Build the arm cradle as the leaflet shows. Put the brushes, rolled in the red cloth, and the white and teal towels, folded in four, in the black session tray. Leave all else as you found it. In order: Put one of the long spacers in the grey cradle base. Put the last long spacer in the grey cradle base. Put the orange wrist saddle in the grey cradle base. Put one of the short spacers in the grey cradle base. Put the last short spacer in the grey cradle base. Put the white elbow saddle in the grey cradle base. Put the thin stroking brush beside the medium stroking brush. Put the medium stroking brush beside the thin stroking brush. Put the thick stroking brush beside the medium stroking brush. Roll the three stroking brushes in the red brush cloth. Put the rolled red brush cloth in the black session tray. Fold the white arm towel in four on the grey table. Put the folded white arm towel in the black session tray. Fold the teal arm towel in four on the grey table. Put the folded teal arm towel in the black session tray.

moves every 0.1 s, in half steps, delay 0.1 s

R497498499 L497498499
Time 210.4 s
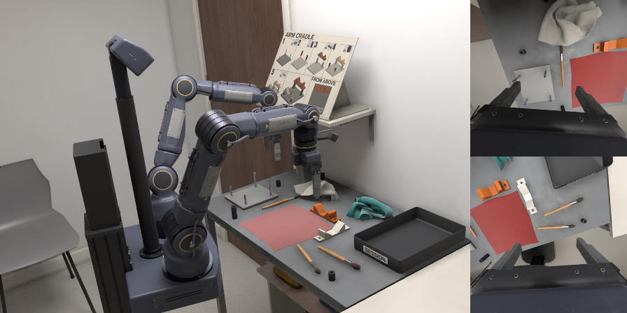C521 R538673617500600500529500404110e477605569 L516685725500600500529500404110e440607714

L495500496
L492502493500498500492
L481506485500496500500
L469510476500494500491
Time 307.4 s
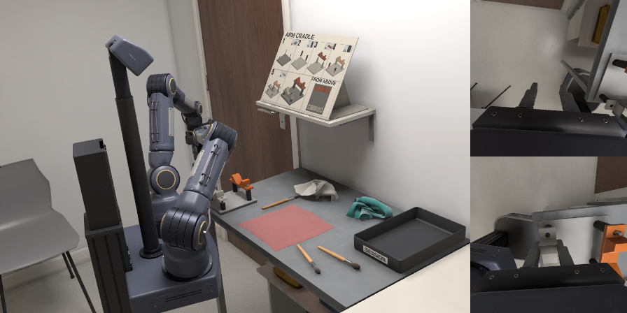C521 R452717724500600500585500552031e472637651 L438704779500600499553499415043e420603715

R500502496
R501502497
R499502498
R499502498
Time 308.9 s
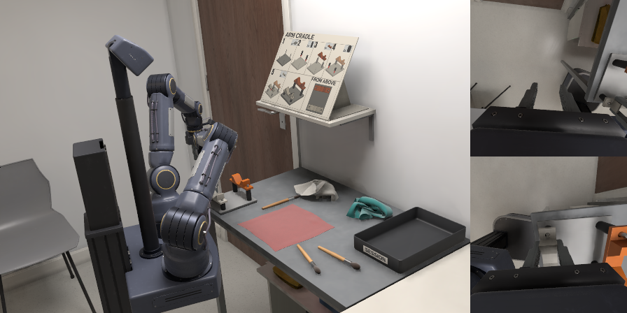C521 R452719724500600500585500552031e473638651 L438704779500600499553499415043e420603715

R498508496
R498508496
R498508496
R498510496
R498512496
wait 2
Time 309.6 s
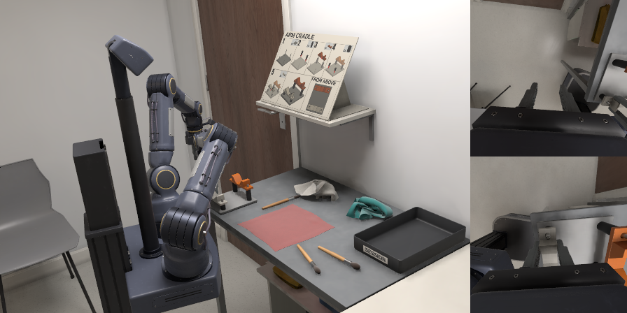C521 R452720724500600500585500552031e473638652 L438704779500600499553499415043e420603715

hold
R498508496
R498504496
R500502496
R500498496500500500521
hold
R499498498
hold
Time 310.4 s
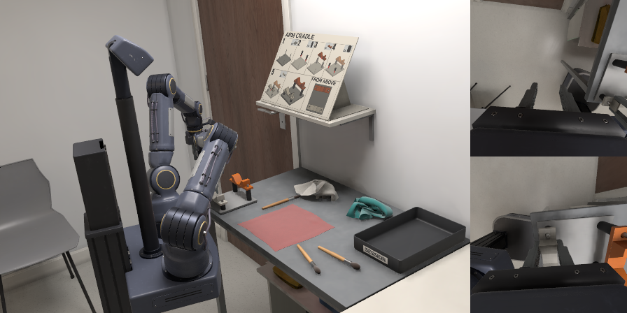C521 R452720724500600500585500552032e473638651 L438704779500600499553499415043e420603715

hold
hold
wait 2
R499492498
R499482498
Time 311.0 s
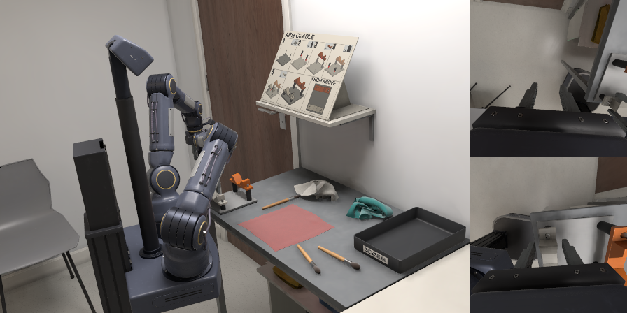C521 R452720724500600500585500552052e473638651 L438704779500600499553499415043e420603715

R499466498
R500454496
R503448489
R512452480500502500500
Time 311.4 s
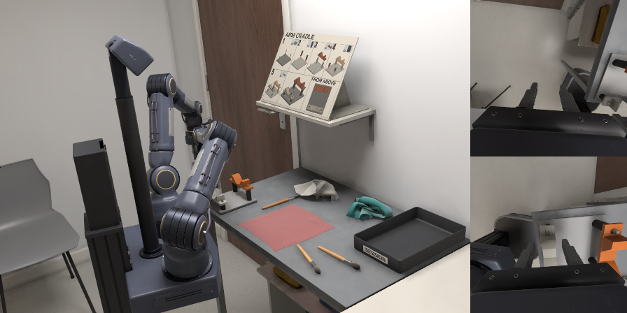C521 R452712723500600500585500552052e472634649 L438704779500600499553499415043e420603715

R529472462500504500500e530476468
R543490445500504500500
R549494435500506500500
R545494432500506500500
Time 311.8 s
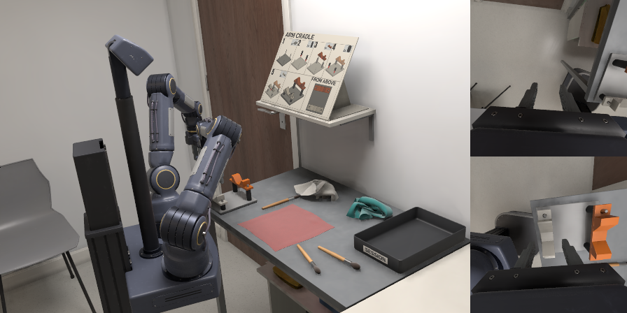C521 R459707716500600500587500550052e478629642 L438704779500600499553499415043e420603715

R547496431500504500500
R548498433499504498500
R547498431499506498500
R547496431500506500500
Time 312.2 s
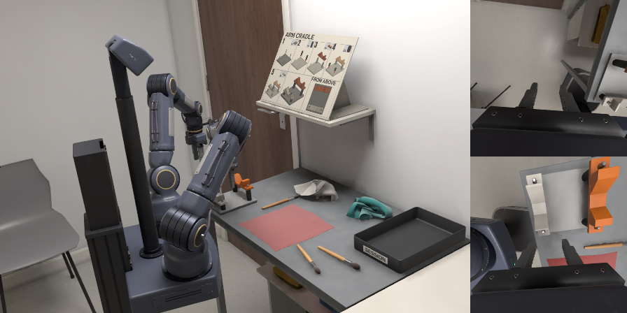C521 R471706700501600501589499546052e487621625 L438704779500600499553499415043e420603715

R549496430498504501500 L503496494
R549496430498504501503 L512496489
R547502431500506500500e524488439 L521492480
R546508434500506500497 L530488472
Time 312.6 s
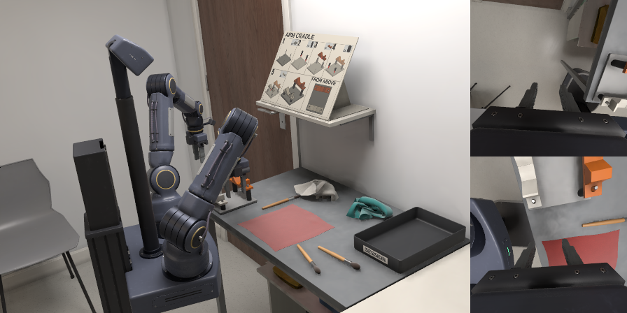C521 R481706685500600500590500543052e492617611 L440703777500600499553499415043e419603714

R546510434500504500500 L541484462
R547512431500504500493 L551484455
R545512432500504500500 L556484452
R545512435500504500500 L558484453
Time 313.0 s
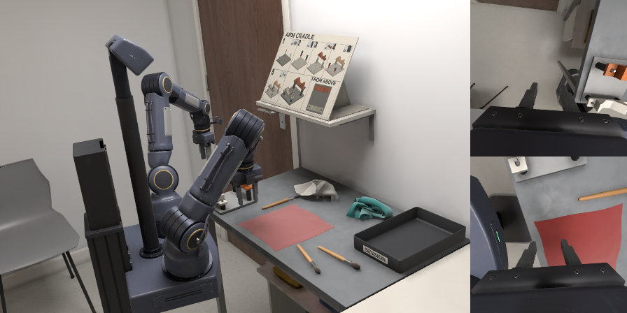C521 R492709670500600501592500539048e495615598 L450700769500600500553500415043e416601711

R542510434499504498500 L558486453
R541510433499504498496 L563486452
R543508432498504501500 L564490450500502500500
R545508435500504500500 L563494448
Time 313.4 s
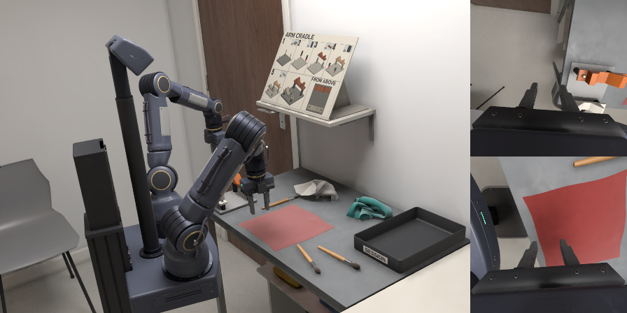C521 R502711656501600500593499537044e495613587 L464697759500600500553500415043e417601709

R545508435500504500500 L562498446
R544508433500504500497 L560502447499502498500
R543508432500506500500 L560502447501504497500e535500485
R542508430 L559502445
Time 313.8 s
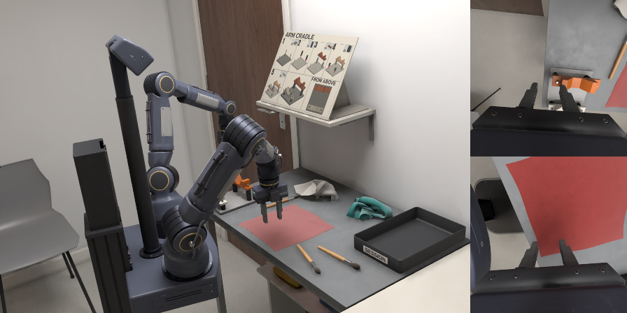C521 R512713642500600501594500534041e493613576 L477698748500600499552500414043e423601707

R539508429500504500500 L556500445500504500500
R540508431499504498497 L556502447
R542506434499504498507 L558500448
R542506434500504500500 L560500447499502498500
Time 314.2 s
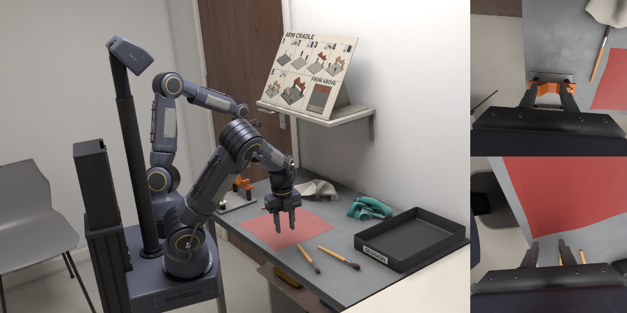C521 R521715626500600500595499531038e491613568 L491698736500600500550500413043e431601704

R543510432500506500500 L559502445499504498500
R542516434 L555506446500504500497
R536528444e514518476 L552520449500502500507
R528542455500502500495 L552534454500500500490
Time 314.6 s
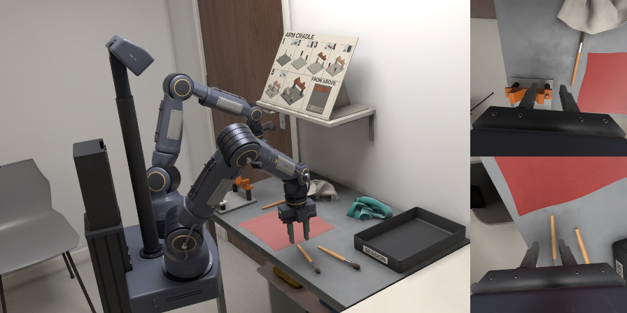C521 R531719612500600501596500528038e491615561 L504700724500600500548500412043e442603699

R517546473 L550544457
R507542487 L545548462
R499530494499500498504 L545554465
R499516498 L542558468501500497491
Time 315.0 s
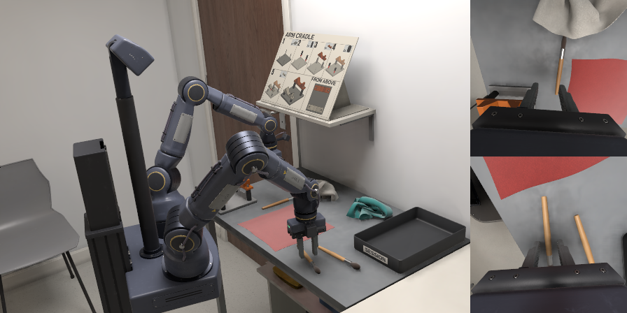C521 R534729606500600501596500527032e496619561 L515710715499600500548500412034e455608695

R498508501 L526562481
L514564497
L504558503
L499544503
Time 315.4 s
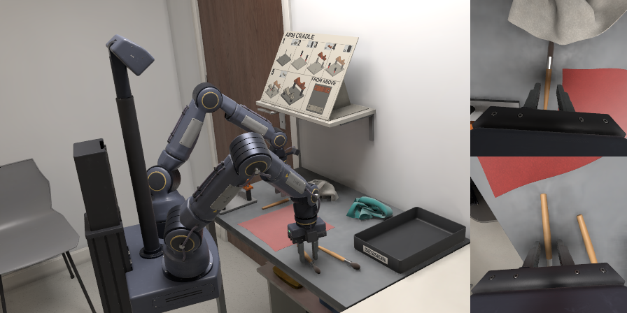C521 R534730606500600500596500527032e497619561 L521724712500600500548500412031e465615694

L497530499
L499518498500502500503
hold
L498500501
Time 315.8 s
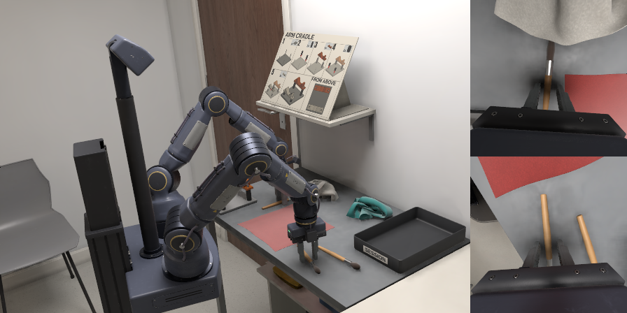C521 R534730606500600501596500527032e497619561 L521731711500600500548500412031e468617695

hold
L497498499499500498496
hold
hold
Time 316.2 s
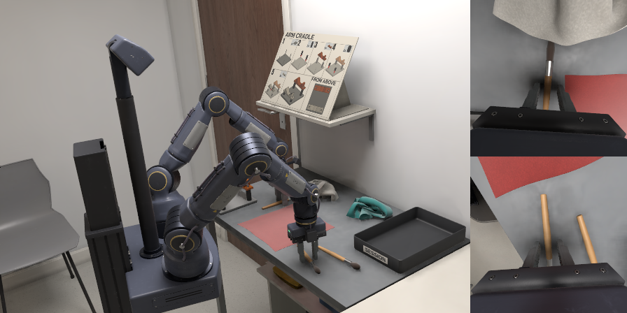C521 R534730606500600501596500527032e497619561 L521731711501600500548500412034e467616695

L498500501500500500506
hold
R498498501
L498500501
hold
R498498501
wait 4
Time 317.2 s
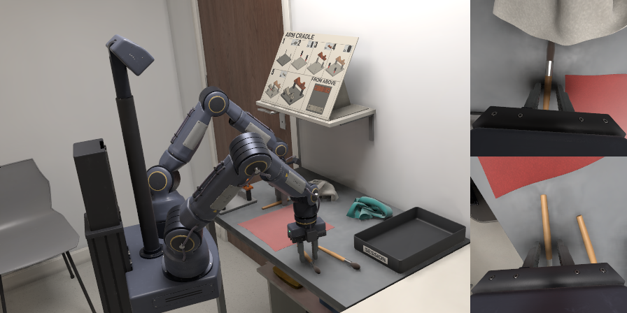C521 R534730607500600501596500527032e497619561 L521731712500600500548500412030e467617695

R498498501500500500494 L498498501500500500494
L496498502
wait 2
R497500499500500500494
L499498498500500500494
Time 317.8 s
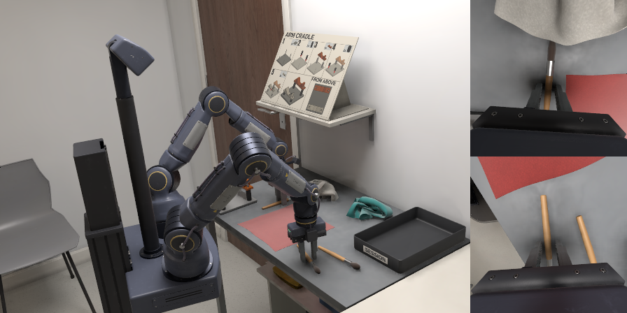C521 R534730607500600501596500527021e497619561 L521731712500600500548500412024e467617695

R498498501500500500494
R498498501 L498498501500500500494
R498498501500500500495 L498498501
L498498501500500500495
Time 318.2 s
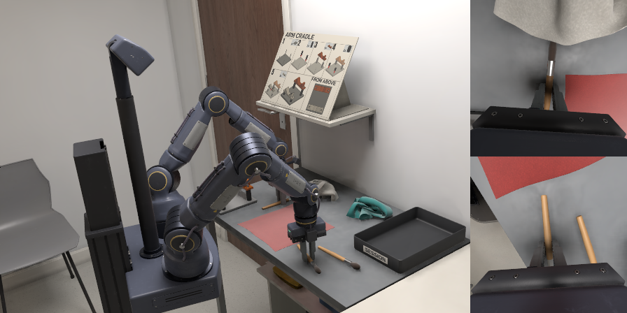C521 R534730607500600501596500527014e497619561 L521731712500600500548500412014e467617695

R497500499500500500495
L497498499500500500495
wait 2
L499498498
hold
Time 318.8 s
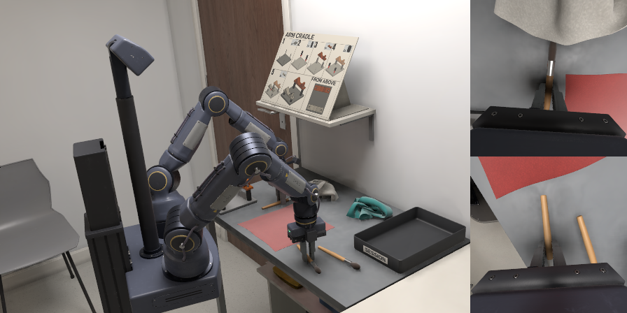C521 R534730607500600501596500527013e497619561 L521730712500600500548500412013e467616695

L497498499
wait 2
R500494500 L497498499
R500488500 L495498498
R497478499 L491496496
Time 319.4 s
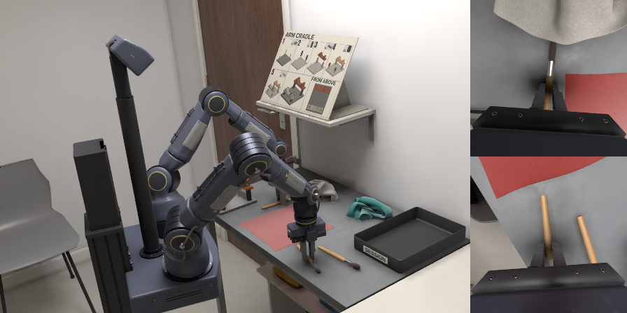C521 R534729607500600501596500527013e496619561 L520730711500600500548500412013e467616695

R497468499 L488494495
R493466508499498498500 L486492494
R487472523500496500500 L485490492
R482482542500494500500 L487486493
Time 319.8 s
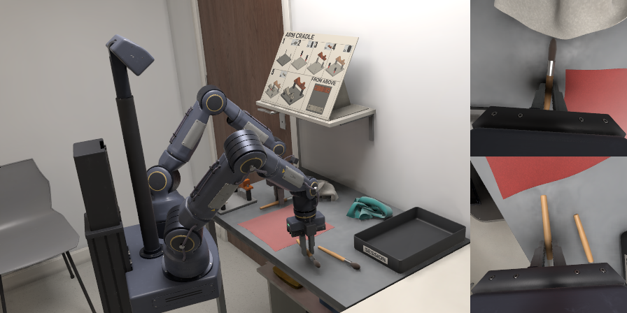C521 R533723608500600500596499528013e493616561 L518729710500600500548500412013e465614694

R478492555500492500500 L490482494
R475498559500490500500 L491480496
R475498559500490500500 L494478497
R474498562500490500500 L496478497
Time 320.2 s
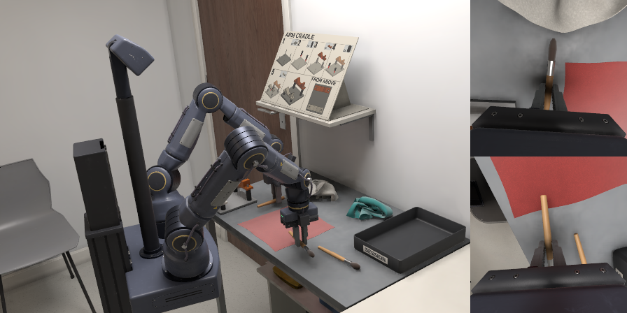C521 R529722620500600500594500534013e496616567 L516725709500600500548500412013e461612694

R474496562500490500500 L496478497
R475496559500490500500 L497478499
R475498559502490499500 L496476500
R475500559502490499500 L495480498
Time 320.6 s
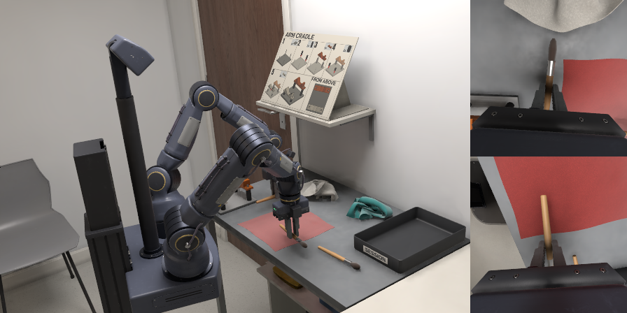C521 R523722633500600500591500541013e499617575 L516721709500600500548500412013e458610694

R476498556500490500500 L495486498
R477496558500490500500e518514538 L496490500
R478496560500490500500 L497492499
R474498562500490500500 L497496499
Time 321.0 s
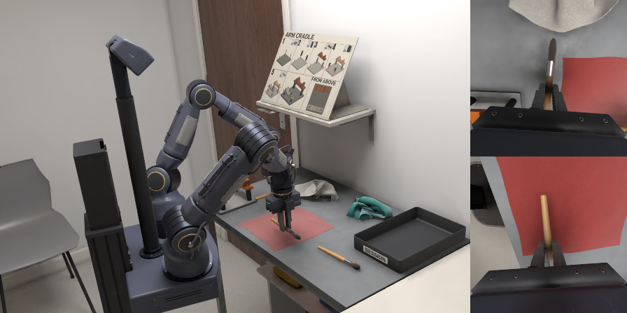C521 R518721646500600500588500548013e502620584 L515718708500600500548500412013e457609694

R474500557502492499500
R475512550502494499500
R476526540
R484530525
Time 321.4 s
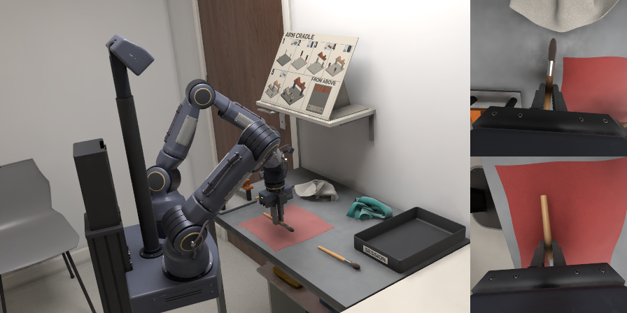C521 R513723658500600500585500553013e504623594 L515718709500600500548500412013e457608694

R489526513
R495520503
R498512496
R498506496
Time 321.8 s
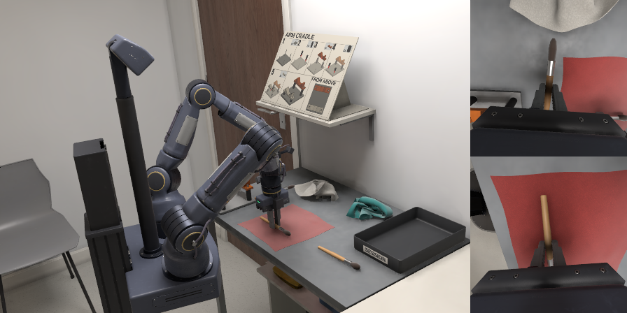C521 R511729661500600500585499553013e506625597 L515718709500600500548500412013e457608694

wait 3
R499498498500500500514
R497498499500500500509
hold
hold
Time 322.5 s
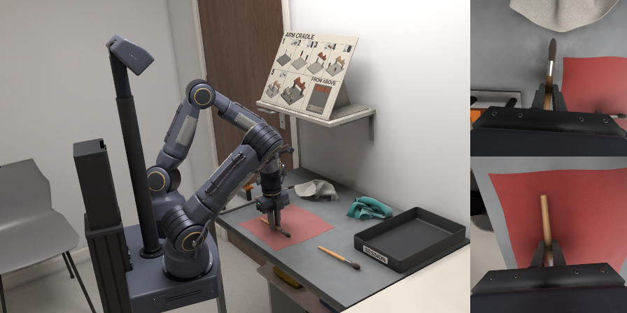C521 R511729661500600501585499553013e506625597 L515718709500600500548500412013e457609694

R500500500
hold
hold
hold
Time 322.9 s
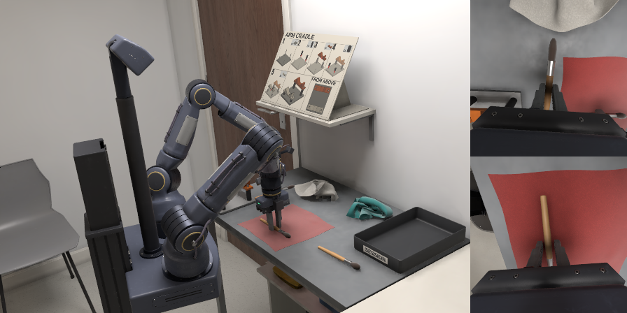C521 R511729661500600500585500553022e506625597 L515718709500600500548500412013e457609694

R497492499
R497484499
R499472498
R501462497
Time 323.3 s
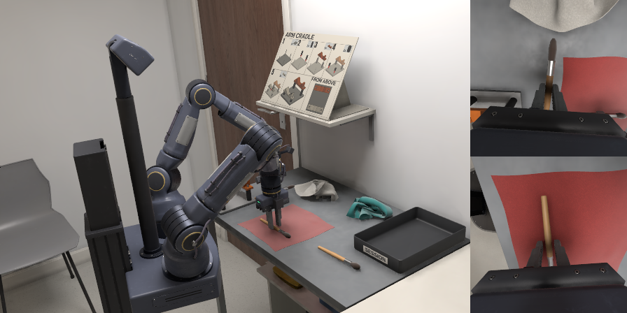C521 R511726661500600501585499553022e505623596 L515718709500600500548500412013e457609694

R507460487
R517466477500498500504 L499498498
R532480462 L500498496500502500500
R540492451500498500503 L501496490500506500500
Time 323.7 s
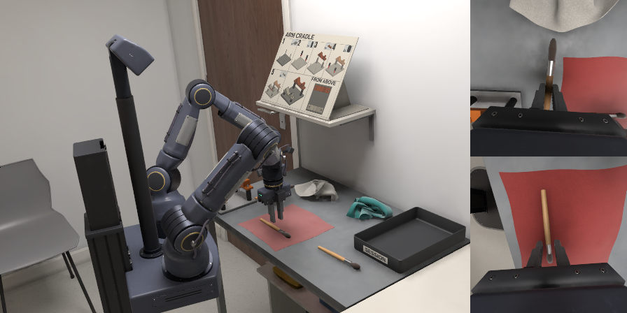C521 R515719656500600501584499554022e503620589 L515718708500600500547500412013e457609694

R544498447 L503496485500512500500
R546500446500498500504 L504496478500518500500
R547500443 L504496470500524500500
R547500440 L503496464499530498500e500500487
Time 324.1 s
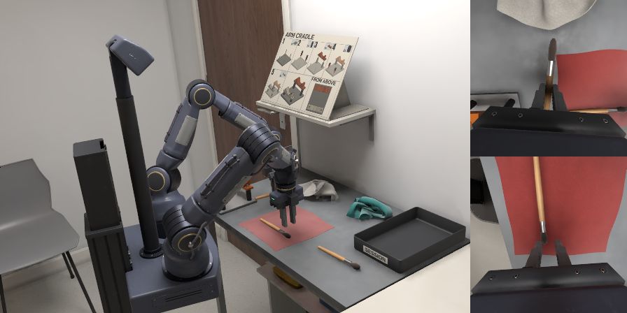C521 R526719644500600501584500555025e503621580 L516717704500600500535500406013e457608693

R547500440 L502496462499532498500e500498487
R547500440499498498504 L501496461502532499500e500498491
R544498447 L502496462500532500500e502500495
R542496448 L502496462500534500500
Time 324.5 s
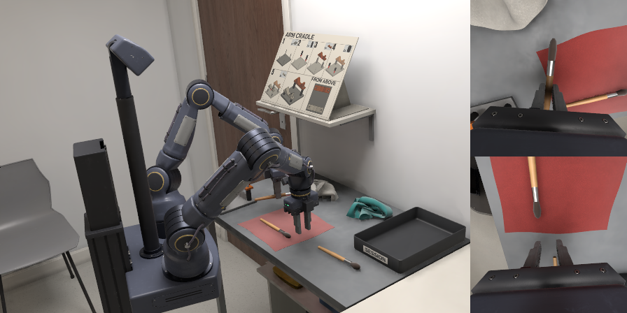C521 R536720631501600501583499555029e502621572 L517717695500600500511500401013e456608690

R542496448500498500500 L502496465500534500500
R547498443e505514468 L500498466500534500500
R545498444 L498500467500534500500
R541496446500498500503 L496502468500532500500
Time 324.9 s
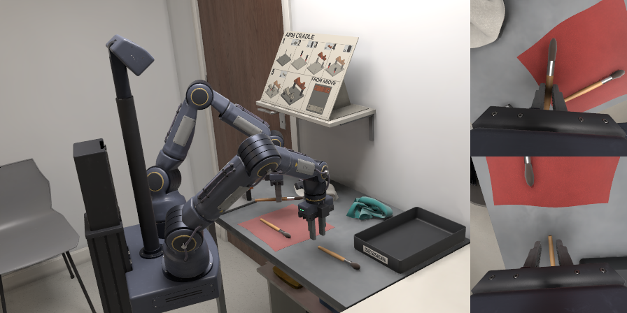C521 R547719619500600501583499556029e503623565 L518716688500600500484500401013e457608689

R540498449 L496502468499532498500
R540504451 L498500467499534498500
R532520458 L500500470500532500500
R524534464 L500502470500532500500
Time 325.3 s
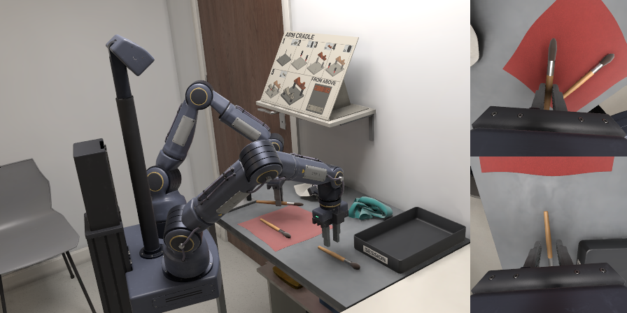C521 R555721608500600501582500557032e504626561 L518717680500600500460500408013e457608689

R514540476 L499502469500534500500
R506538486 L499502469500534500500
R502526495 L497502470500532500500
R500514500 L498502471500532500500
